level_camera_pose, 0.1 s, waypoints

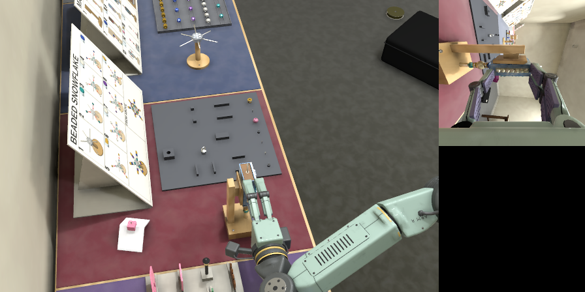R 70 972 698, -17 10 98, -1 -100 10, 69. Base. Camera 1110, 0 75 66, 100 0 0
R517743424483510598499400510069 B500500500

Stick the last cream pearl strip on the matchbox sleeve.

R517743420
